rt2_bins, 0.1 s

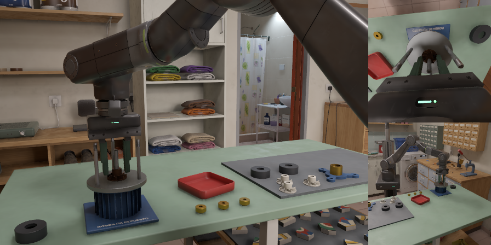R 504 512 111, 0 0 -100, -36 93 -1, 36. Camera -165 350 318, 99 1 -16, 1 -100 -1

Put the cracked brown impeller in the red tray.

0 128 128 128 129 128 128 186
